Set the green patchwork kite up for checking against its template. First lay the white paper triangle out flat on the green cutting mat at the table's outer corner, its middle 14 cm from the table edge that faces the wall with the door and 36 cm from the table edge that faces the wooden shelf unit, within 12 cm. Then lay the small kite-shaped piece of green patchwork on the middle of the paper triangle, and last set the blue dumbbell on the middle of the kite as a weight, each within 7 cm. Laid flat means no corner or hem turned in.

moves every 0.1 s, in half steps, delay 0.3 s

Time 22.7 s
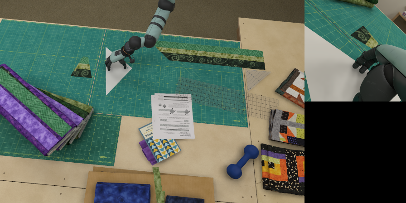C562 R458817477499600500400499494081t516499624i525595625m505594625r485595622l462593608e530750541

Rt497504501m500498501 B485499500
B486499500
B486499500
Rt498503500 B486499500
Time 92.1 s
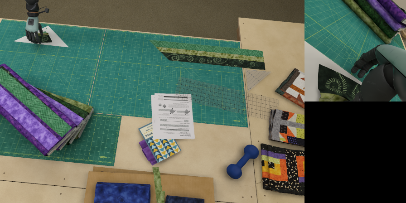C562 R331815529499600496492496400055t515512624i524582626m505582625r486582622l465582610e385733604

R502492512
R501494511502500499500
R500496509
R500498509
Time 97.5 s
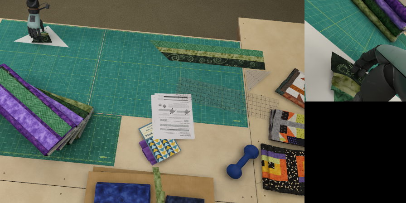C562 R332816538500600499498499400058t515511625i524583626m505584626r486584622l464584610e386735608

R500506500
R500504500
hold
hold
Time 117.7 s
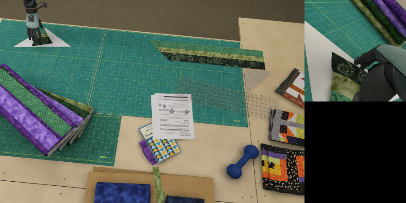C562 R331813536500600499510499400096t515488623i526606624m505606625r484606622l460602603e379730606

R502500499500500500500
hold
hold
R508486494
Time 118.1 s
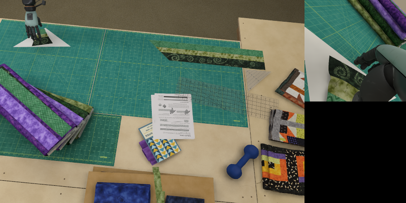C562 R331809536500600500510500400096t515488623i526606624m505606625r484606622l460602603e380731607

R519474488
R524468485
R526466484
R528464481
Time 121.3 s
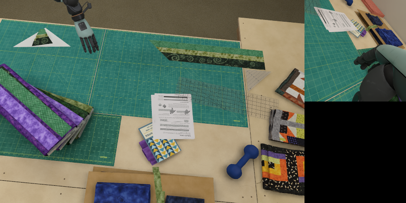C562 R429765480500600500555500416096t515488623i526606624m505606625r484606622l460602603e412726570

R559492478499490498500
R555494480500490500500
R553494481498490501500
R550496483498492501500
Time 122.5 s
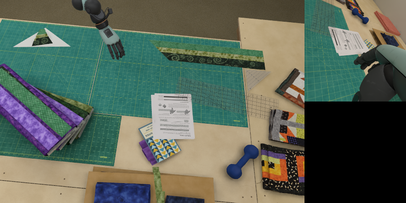C562 R460761468499600500570501428096t515488623i526606624m505606625r484606622l460602603e427716557

B502502500
B504506500
B507511500
B510516500
B513520500
B516524500
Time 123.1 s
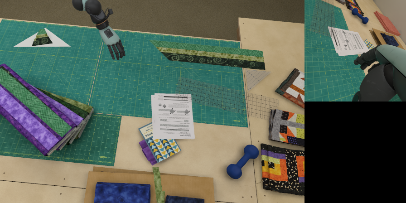C562 R461761468500600500570500428096t515488623i526606624m505606625r484606622l460602603e428716556

B519528500
B521532500
B523536500
B526539500
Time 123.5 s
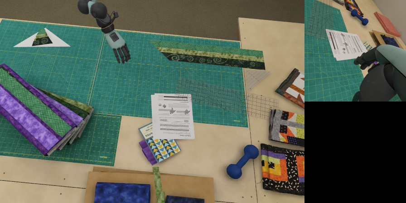C562 R469761461500600500570500428096t515488623i526606624m505606625r484606622l460602603e436716550

B528542500
B530545500
B532548500
B534551500
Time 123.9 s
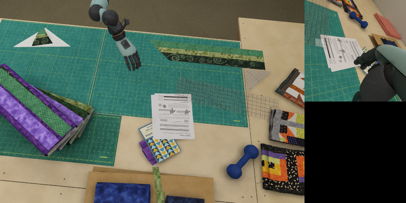C562 R484761450500600500570500428096t515488623i526606624m505606625r484606622l460602603e451716538

B535553500
B536555500
B537557500
B539558500
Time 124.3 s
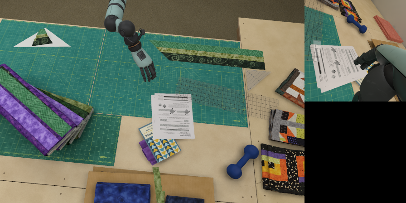C562 R504761433500600500570500428096t515488623i526606624m505606625r484606622l460602603e471716522

B539559500
B539559500
B540560500
B540560500
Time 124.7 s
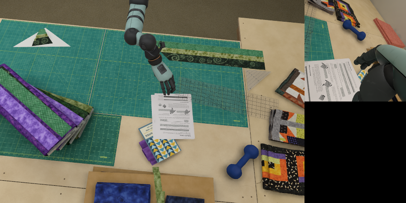C562 R528761415500600500570500428096t515488623i526606624m505606625r484606622l460602603e495716503

B540560500
B539559500
B538558500
B537556500
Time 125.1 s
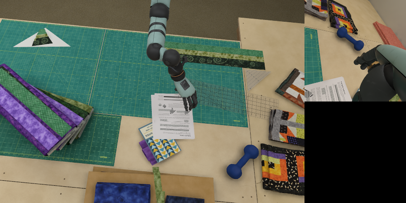C562 R554761394500600500570500428096t515488623i526606624m505606625r484606622l460602603e520716483

B537555500
B535553500
B534551500
B532548500
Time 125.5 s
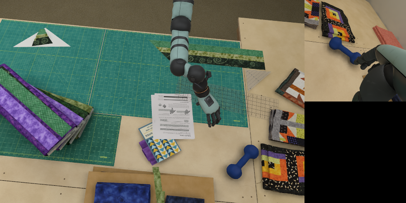C562 R578761375500600500570500428096t515488623i526606624m505606625r484606622l460602603e544716463

B530545500
B528542500
B526539500
B523536500
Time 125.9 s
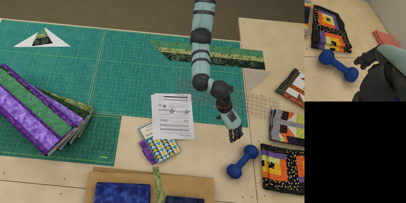C562 R600761357500600500570500428096t515488623i526606624m505606625r484606622l460602603e566716446

B521532500
B519528500
B516524500
B513520500
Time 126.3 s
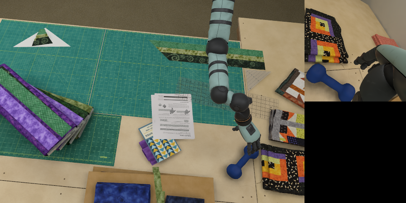C562 R616761344500600500570500428096t515488623i526606624m505606625r484606622l460602603e583716433

B510516500
B507511500
B504506500
hold
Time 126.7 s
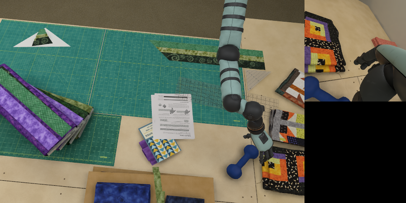C562 R627761336500600500570501428096t515488623i526606624m505606625r484606622l460602603e593716425

hold
hold
R500504500
R500514500e500516500
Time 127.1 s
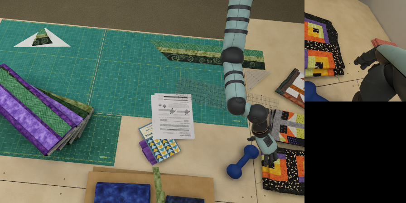C562 R630761334500600500570501428096t515488623i526606624m505606625r484606622l460602603e596716422

R500530500e500530500
R500542500e500540500
R500550500e501544502
R501550502e502544504
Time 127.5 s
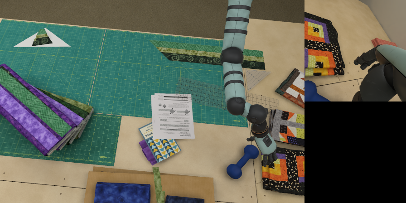C562 R630763334500600500570500428096t515488623i526606624m505606625r484606622l460602603e596717422

R500538500e500538500
R501536497e500538500
R499538498e500540500
R501540502e500540500
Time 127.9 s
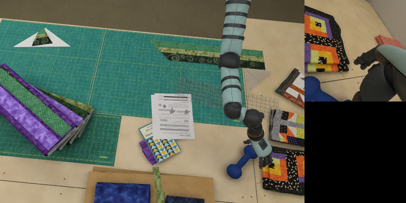C562 R630773334500600501570501428096t515488623i526606624m505606625r484606622l460602603e596727423

R500536500e500538500
R500538500e500538500
R500538500e500538500
R500532500e499536498
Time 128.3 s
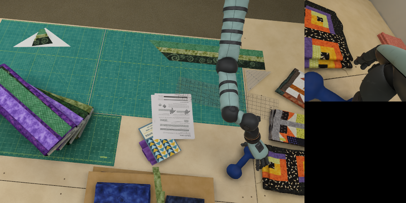C562 R630782334500600500570501428096t515488623i526606624m505606625r484606622l460602603e596736423

R500520500e499530494
R499508498
hold
hold
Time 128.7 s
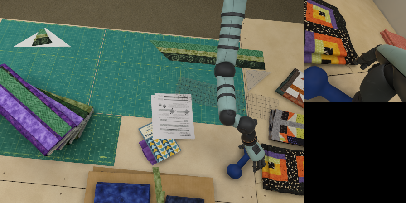C562 R630790334500600500570501428096t515488623i526606624m505606625r484606622l460602603e596744423

hold
R501502502
R501502502t500507502i500498501m500498500r500498500l500499501
R501506502i500495501m500495500r500495500l501497502
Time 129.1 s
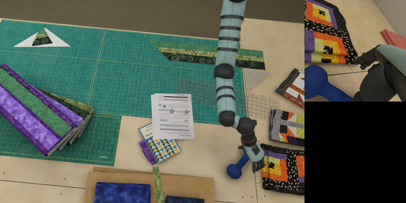C562 R630791333500600500570500428096t515488623i526606624m505606625r484606622l460602603e596746422

R500510500t500506501m500495500
R500512500i500495500m500495500r500496500l501496502
R502514499t500504500i500498500m500499500r500497500
R503516501t500513501i500493501m500497500
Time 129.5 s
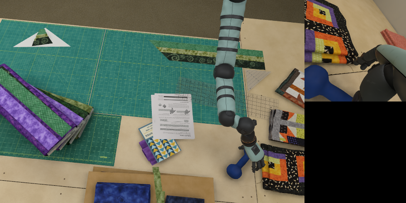C562 R630792334500600500570500428096t515492624i526603625m505604625r484604622l461600604e596746422

R501518502t500502500i500499500m500499500
R500518500t500496500i500501500m500498500
R500520500t500492499
R501522502
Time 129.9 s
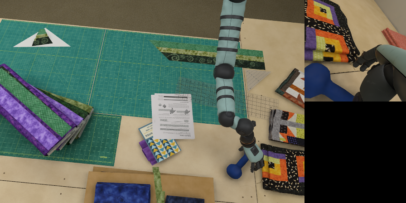C562 R630795334500600500570501428085t515499625i525597626m505600625r485599622l461597606e596747423

R501524502
R502522499
R502522499
R500524500
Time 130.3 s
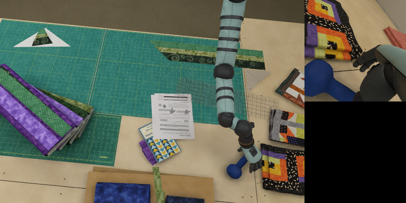C562 R630799334500600501570501428088t515495624i525598626m505598625r485599622l462596606e597749425

R498524501
R500522500
R501522502
R501522502
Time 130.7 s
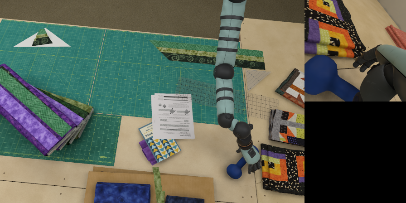C562 R630804334500600500570501428089t515495624i525598626m505598625r485599622l462596606e598750426

R500522500
R501518497
R500516500
R500514500
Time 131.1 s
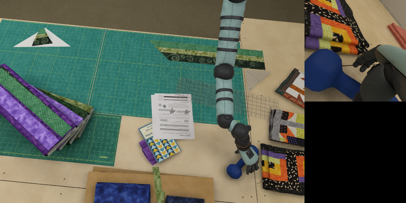C562 R630809334500600500570501428089t515495624i525598626m505598625r485599622l462596606e598751427

R500516500
R500512500
R500508500
hold
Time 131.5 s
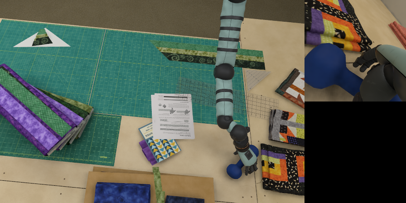C562 R630813334500600500570501428089t515495624i525598626m505598625r485599622l462596606e598752427

R500502500
hold
hold
Rt500503500i500499500m500498500r500499500
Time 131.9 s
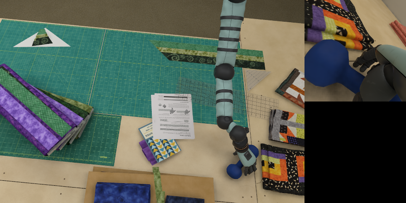C562 R630815334500600500570501428089t515495624i525598626m505598625r485599622l462596606e599752427

Rt500506500i500496500m500495500r500496500l501498501
Rm500495500
Rt500505500i500496500m500495500r500496500l501497501
Rt500505500i500496500m500495500r500496500l501496502
Rt500505500i500496500m500495500r500496500l501498501
Rt500505500i500496500m500495500r500496500l501497501
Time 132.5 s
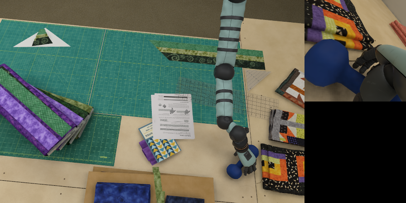C562 R630815334500600500570500428079t515501624i525595626m505594625r485596622l462595607e599752427

Rt500505500i500496500m500495500r500496500l501495501
Rt500505500i500496500m500495500r500496500l501497501
Rt500505500i500496500m500495500r500496500l501496501
Rt500504500i500496500m500495500r500496500l501494500
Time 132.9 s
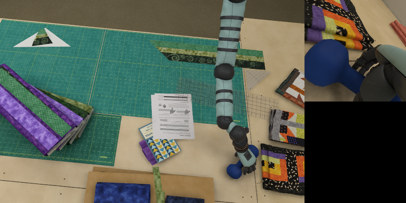C562 R630815334500600500570500428067t515506624i524590626m505587625r485591622l463590609e599752427

Rt500504500i500496500m500495500r500496500l501495500
Rt500504500i500496500m500495500r500496500l501496500
Rt500504500i500496500m500495500r500495500l501495500
Rt500504500i500495500m500495500r500495500
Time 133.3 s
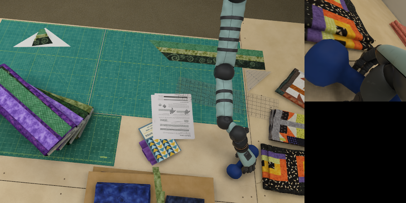C562 R630815334500600500570501428056t515512624i524585626m505581625r486586622l464583610e599752427

Rt500504500i500495500m500495500r500495500l501496500
Ri500495500m500495500r500495500l501496500
Rt500503500i499494500m500495500r500495500l501496500
Rt500504500i499494500m500495500r500495500l501496500
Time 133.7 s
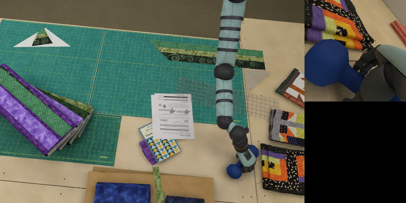C562 R630815334500600500570500428046t515516624i523579626m505575625r486580622l466578609e599752427

Ri499494500m500495500r501494500l501496500
Rt500504500i499494500m500495500r501494500l501496500
Rt500504500i499494500m500495500r501494500l501495500
Rt500504500i499494500m500495500r501494500l501495500
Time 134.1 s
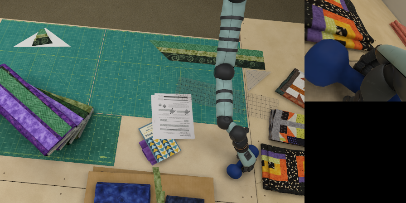C562 R630815334500600500570501428035t515521624i523572626m505569625r487574622l467573610e599752427

Rt500504500i499494500m500495500r501494500l501495500
Rt500504500i499494500m500495500r501494500l500499500
Rt500505500i499493500m500495500r501494499
Rt500505500i499493500m500495500r501494499l500501500
